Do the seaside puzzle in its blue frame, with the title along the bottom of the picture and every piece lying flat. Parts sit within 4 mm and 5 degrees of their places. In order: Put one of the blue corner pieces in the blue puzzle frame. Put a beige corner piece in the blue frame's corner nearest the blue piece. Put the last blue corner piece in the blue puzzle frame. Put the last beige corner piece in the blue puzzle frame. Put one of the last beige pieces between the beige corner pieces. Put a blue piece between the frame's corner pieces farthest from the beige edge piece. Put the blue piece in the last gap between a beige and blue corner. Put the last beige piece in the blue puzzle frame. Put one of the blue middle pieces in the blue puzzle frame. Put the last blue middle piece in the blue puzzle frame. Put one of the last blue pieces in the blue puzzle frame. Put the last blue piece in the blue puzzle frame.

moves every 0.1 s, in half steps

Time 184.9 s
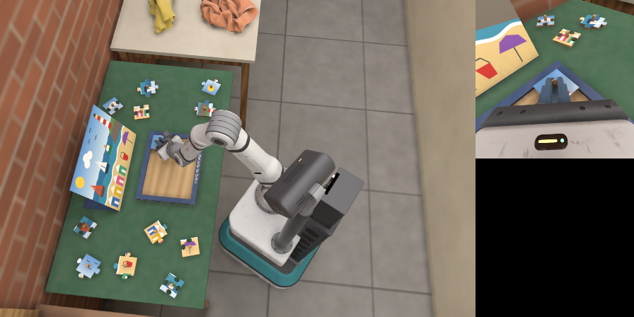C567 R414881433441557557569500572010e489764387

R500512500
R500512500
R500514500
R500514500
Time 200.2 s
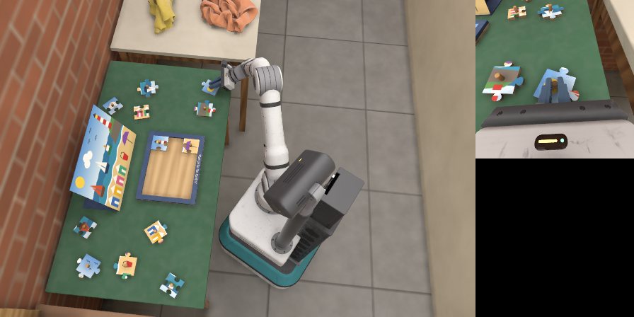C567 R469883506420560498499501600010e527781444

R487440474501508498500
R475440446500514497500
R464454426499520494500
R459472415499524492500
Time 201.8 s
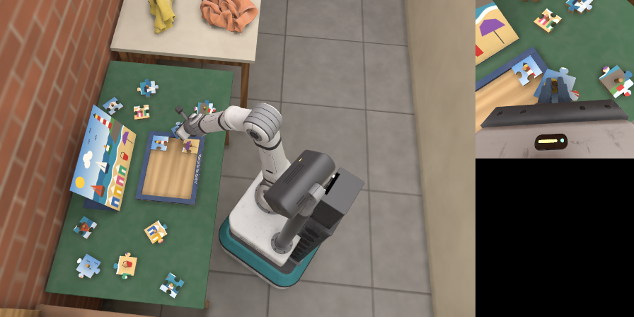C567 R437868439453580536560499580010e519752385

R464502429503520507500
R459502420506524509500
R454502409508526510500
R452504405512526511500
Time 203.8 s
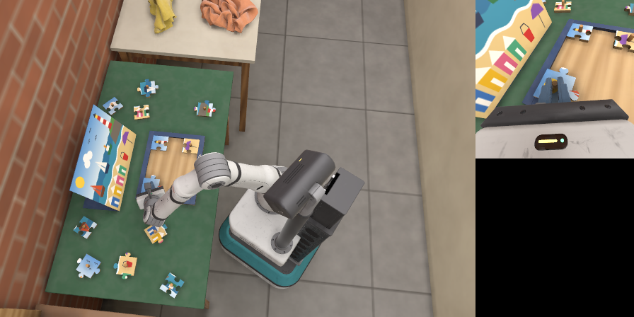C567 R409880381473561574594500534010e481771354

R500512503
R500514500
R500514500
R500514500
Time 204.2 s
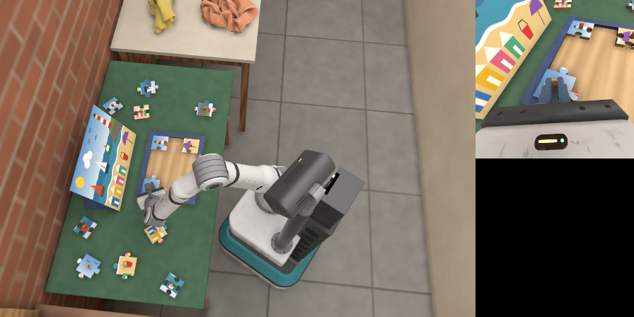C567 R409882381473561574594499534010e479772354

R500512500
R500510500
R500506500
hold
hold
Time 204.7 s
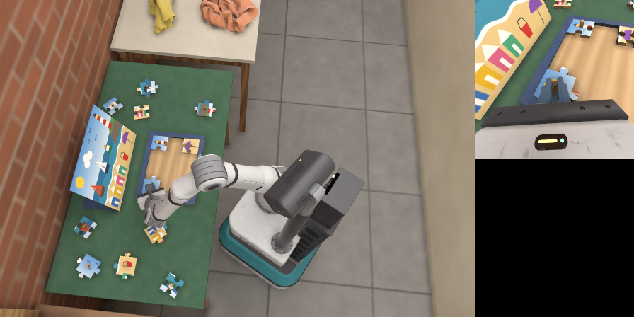C567 R409883381473561575594499534010e478773353

R500504500500500500524
hold
hold
hold
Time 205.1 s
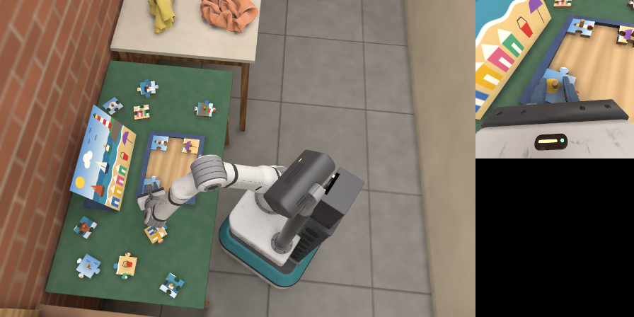C567 R409884381473561575594499534034e478773353

hold
hold
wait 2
R500478500
R502454494
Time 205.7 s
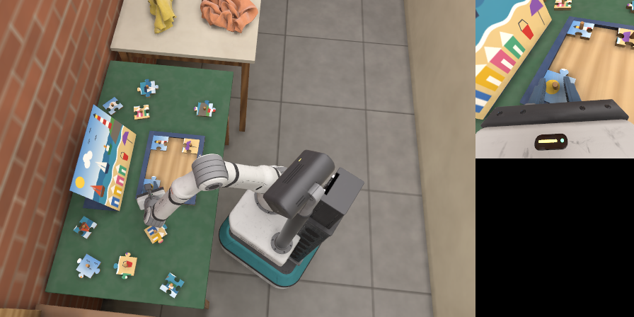C567 R409880381473561575594499534034e479772354

R509436470
R512434440498496499500
R518452412498494499500
R522476398500494500500
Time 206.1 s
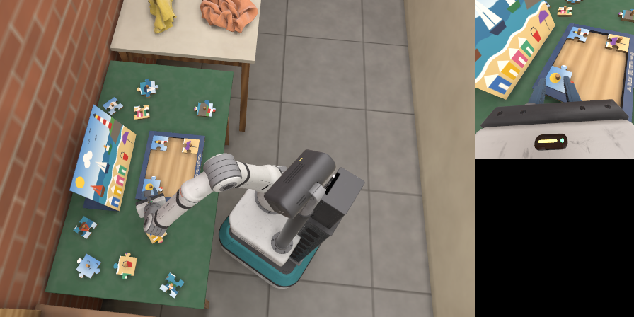C567 R413869367471562573593499537034e489766351

R522494388500494500500
R522500388500494500500
R524504390500494500500
R524508390498492499500
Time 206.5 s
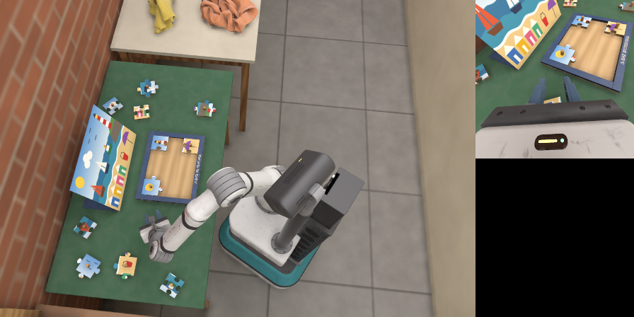C567 R418868343467561572591499542034e492767340

R522522391498492499500
R520536402498494499500
R513546436
R504542473500498500500
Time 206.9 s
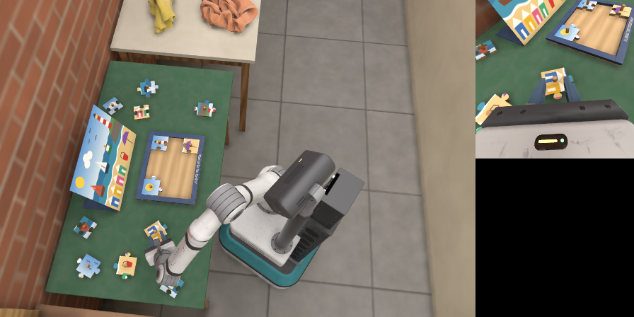C567 R421875326465562570589499545034e492773329

R499526494
hold
R502502501
hold
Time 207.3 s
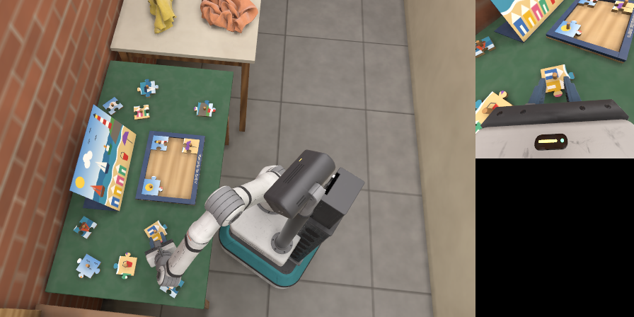C567 R421877326465562570589499545034e491774328

R500502500
hold
R493510510
R485526529
R481534538
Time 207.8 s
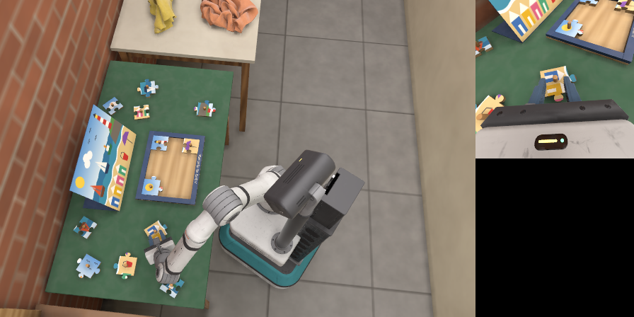C567 R419881329465562570589499545034e489775328

R484532533
R491524520500500500466
R495516511
R499510504
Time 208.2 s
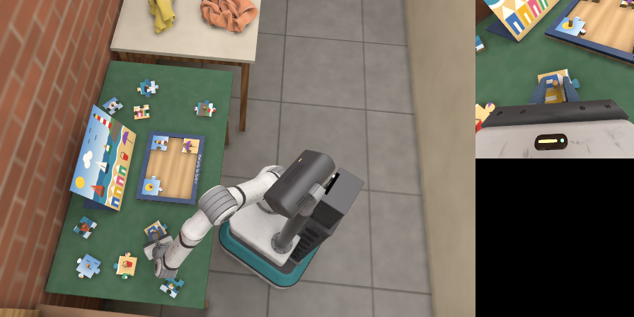C567 R417885333465562570589499545027e485777329

hold
R500502500
hold
hold
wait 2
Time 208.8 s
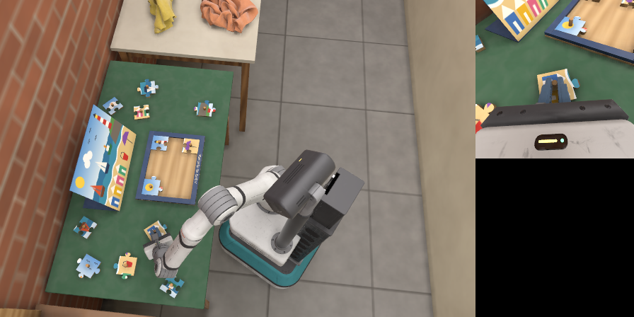C567 R417885333465562570589499545010e485777329

R500480500
R502458501500498500500
R506442509500486500500
R509442516498474499500
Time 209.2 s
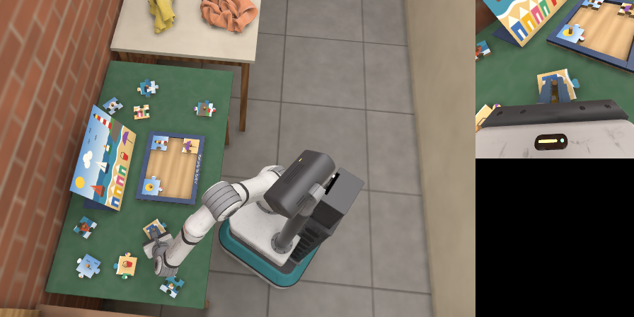C567 R418877334462562569587499549010e490772332

R512456521497468498500
R512474521495466497500
R512486521495466497500
R512490521493466495500
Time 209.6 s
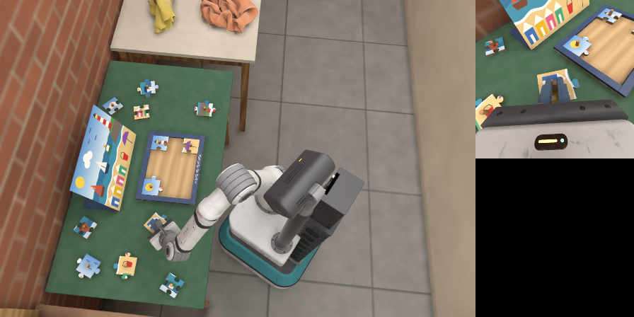C567 R420870338448565555573499569010e500762342

R512492521493466493500
R512494521494466491500
R513496519494466491500
R513500519494466491500
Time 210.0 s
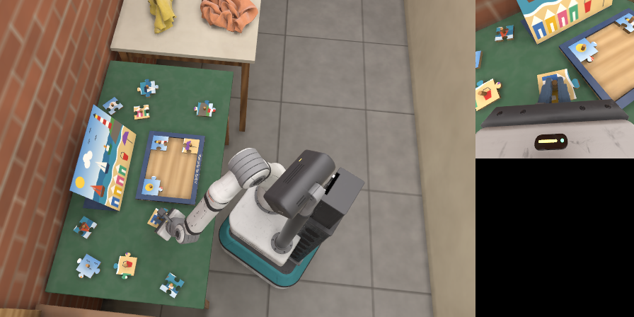C567 R423869343440571538553499585010e509756352

R512500521494466488500
R512500521495466489500
R513500519495466489500
R515502520497466490500
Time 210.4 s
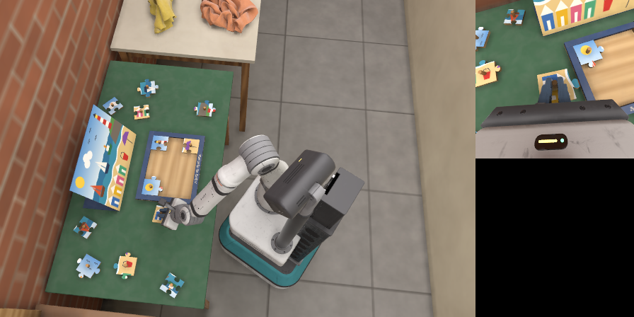C567 R426869347439577519529500596010e516753361

R514500522497464490500
R514500522499464492500
R515502520500466493500
R513502519500466493500
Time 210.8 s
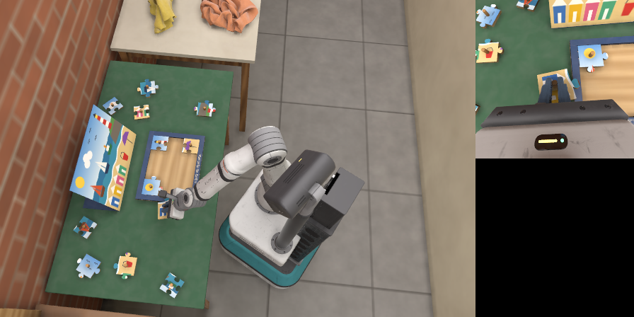C567 R429868351441580502504500600010e522751367

R514502522501464496500
R514502522500464497500
R516504523500464500500
R516504523499462504500
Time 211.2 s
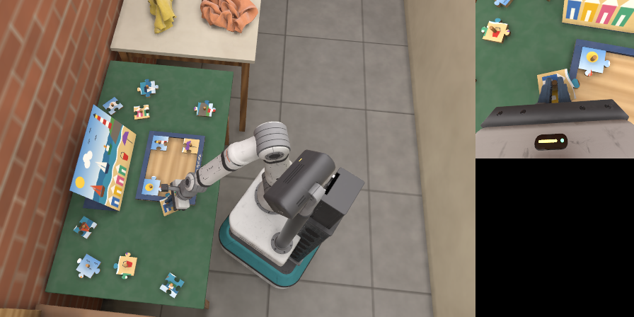C567 R432868356444582487477500597010e525750370

R514502522497462508500
R513502524497462508500
R516504523497462508500
R516504523495462511500
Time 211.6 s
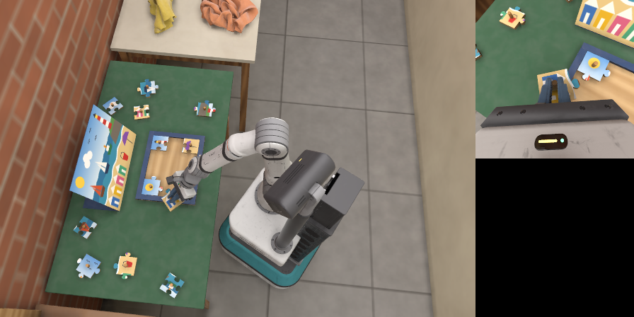C567 R435868361446578469451500587010e525750373

R514504522492462511500
R514504522493464510500
R514504522491464509500
R515506520491462509500
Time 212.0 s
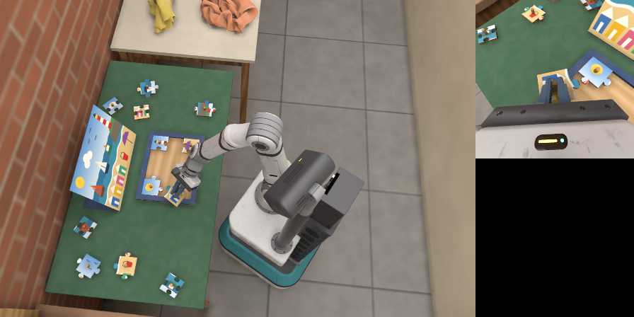C567 R438869365451571450429500570010e519752379

R514508522490462508500
R515508520490462508500
R517508521491462506500
R516512523492462504500
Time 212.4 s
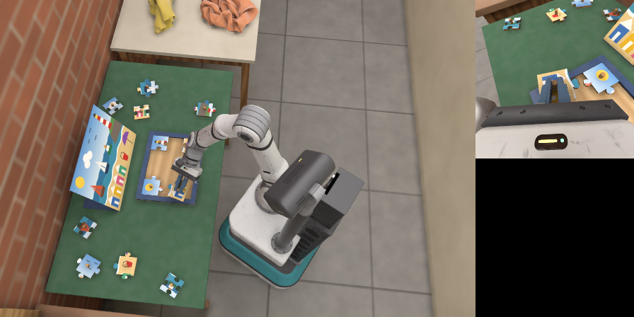C567 R441870370464564433412500547010e510755387

R516522523494462501500
R514532522496464499500
R510540514497476500500
R504542505
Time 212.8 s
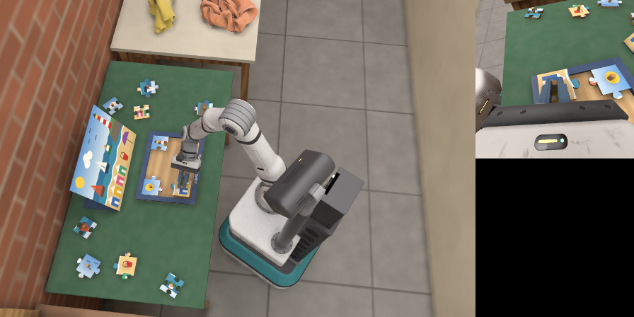C567 R444876375481561423403500525010e499761395

R503528500
R501510498
hold
hold
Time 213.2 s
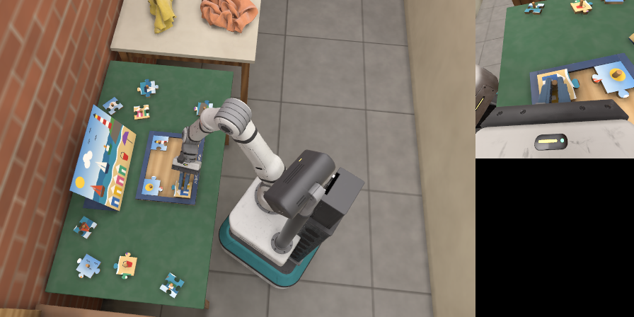C567 R444879374481561423403500525010e497763396

hold
R500506500
R500510500
R500514500
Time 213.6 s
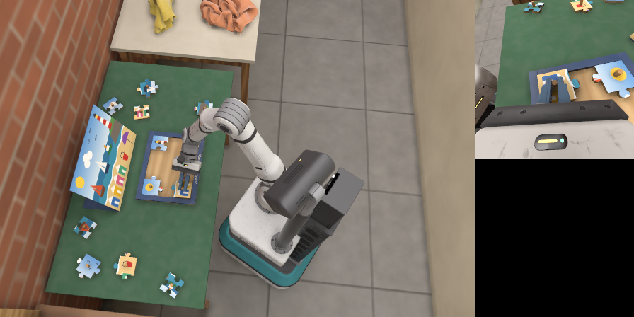C567 R444880374481561423403500525010e496763397

R502514501
R502512501
R500512500
R500514500
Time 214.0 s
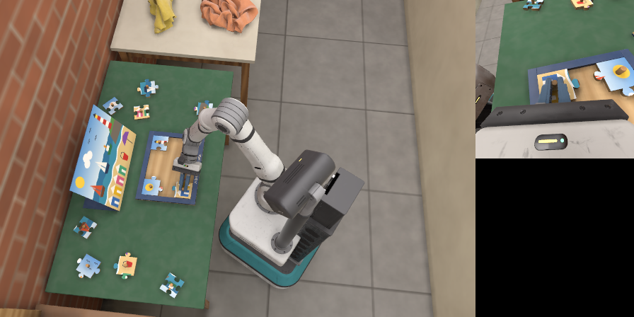C567 R444883374481561423403500525010e494764398

R500512500
hold
R500502500
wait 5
R500502500502500501524
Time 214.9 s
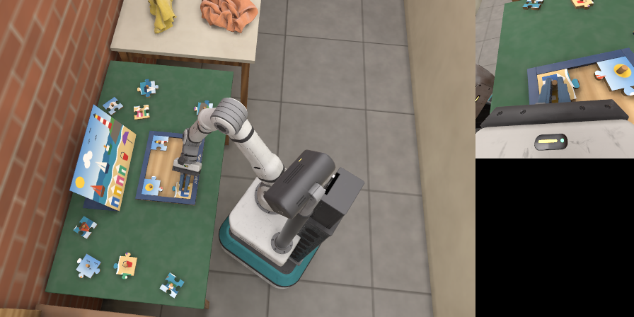C567 R444883375481561423403500525010e493765398

hold
hold
hold
hold
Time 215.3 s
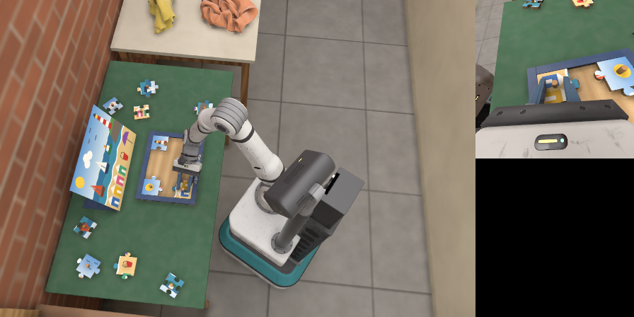C567 R444883375480562424403500525034e494765398

hold
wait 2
R500480500
R498458496500502500500
R486442475500506500500
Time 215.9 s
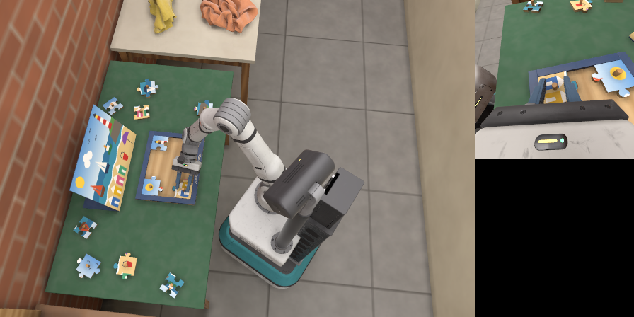C567 R444879374480562424403499525034e497762396

R468440451498510499500
R453456431498512499500
R446474421499514502500
R442488415499516502500
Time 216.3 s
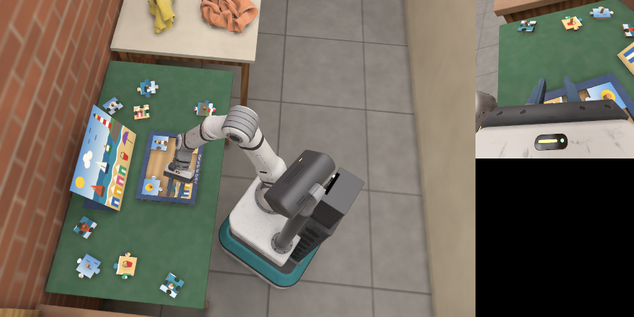C567 R435869361474562426406500533034e502758386

R442494413499518502500
R440498414499518502500
R442500415499518502500
R442502415499518502500
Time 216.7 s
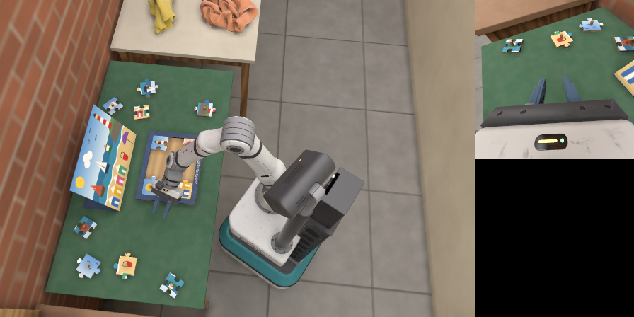C567 R423868342464561429411500545034e500758377

R442504415499516502500
R440504414499516502500
R440504414500518500500
R443508414500518500500
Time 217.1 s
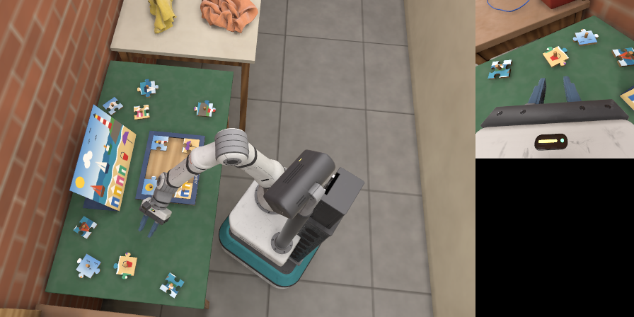C567 R410868324456561434417500555034e495760368

R442512415499518502500
R444524419499516502500
R450534426499514502500
R465540449499510502500
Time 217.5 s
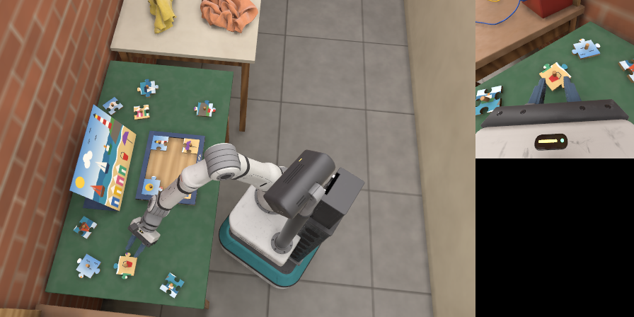C567 R399872307448560439424500564034e487765358

R482538477500506500500
R495526497
hold
hold
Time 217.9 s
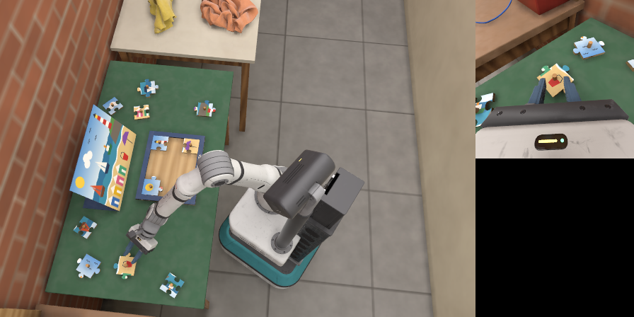C567 R397877304447560441425500566034e483769355

hold
R486518485
R473532472
R473536469
